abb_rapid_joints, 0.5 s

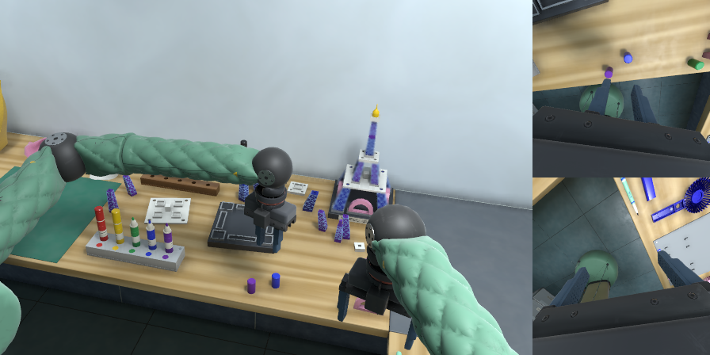R joints -3 115 19 125 -61 88 -141, 537 -442 1049, 0 0 -100, 0 -100 0, 110. L joints 98 16 -85 94 -82 96 -106, 737 -126 950, -1 0 -100, -7 -100 0, 34. Torso joints 475. Base. Camera -110 -560 1767, 74 39 -55, 48 -87 3
T_ROB_R: MoveAbsJ [-3.1,115.3,19.1,124.5,-60.9,87.6,-141.1], vmax, fine, tool0;
T_ROB_R: g_MoveTo 110.0;
T_ROB_L: MoveAbsJ [98.3,16.1,-85.4,93.8,-81.7,96.1,-105.8], vmax, fine, tool0;
T_ROB_L: g_MoveTo 34.1;
Set_torso [475.3];
Set_base [0.0,0.0,0.0];

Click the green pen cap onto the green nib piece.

T_ROB_R: MoveAbsJ [-3.1,115.3,19.2,124.6,-60.9,87.5,-141.0], vmax, fine, tool0;
T_ROB_L: MoveAbsJ [97.1,3.1,-86.1,80.2,-83.9,94.9,-113.0], vmax, fine, tool0;
